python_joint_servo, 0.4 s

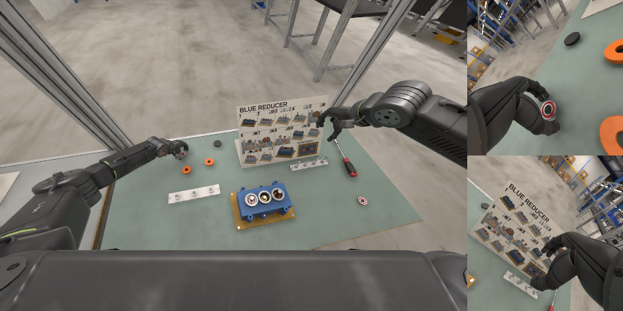R joints 63 80 -61 125 66 -64 38, 474 -299 1172, 0 0 -100, 98 18 0, 49, tips 12 8 104, 20 69 106, 5 70 105, -8 33 56, -18 33 50. L joints 47 42 -76 65 58 -27 14, 591 267 872, 0 0 -100, -95 31 0, 48, tips 12 -9 104, 20 -70 105, 5 -70 105, -8 -34 55, -18 -33 50. Torso joints 891. Base. Head 0 56. Camera 124 -1 1549, 56 0 -83, 0 -100 0
right.servo_j([1.105, 1.388, -1.069, 2.174, 1.151, -1.122, 0.655])
right.gripper.move(0.049)
right.move_thumb(0.012, 0.008, 0.104)
right.move_index(0.020, 0.069, 0.106)
right.move_middle(0.005, 0.070, 0.105)
right.move_ring(-0.008, 0.033, 0.056)
right.move_little(-0.018, 0.033, 0.050)
left.servo_j([0.827, 0.727, -1.319, 1.139, 1.005, -0.477, 0.240])
left.gripper.move(0.048)
left.move_thumb(0.012, -0.009, 0.104)
left.move_index(0.020, -0.070, 0.105)
left.move_middle(0.005, -0.070, 0.105)
left.move_ring(-0.008, -0.034, 0.055)
left.move_little(-0.018, -0.033, 0.050)
torso.move(0.891)
base.move(0.000, 0.000, 0.000)
head.move(0.000, 0.976)

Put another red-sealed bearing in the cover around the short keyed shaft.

right.servo_j([1.105, 1.381, -1.070, 2.166, 1.149, -1.124, 0.653])
right.gripper.move(0.048)
right.move_little(-0.018, 0.033, 0.049)
left.servo_j([0.825, 0.704, -1.327, 1.089, 1.046, -0.453, 0.191])
left.gripper.move(0.049)
left.move_thumb(0.013, -0.009, 0.104)
left.move_index(0.019, -0.069, 0.105)
left.move_middle(0.005, -0.071, 0.106)
left.move_ring(-0.008, -0.034, 0.056)
head.move(-0.002, 0.976)
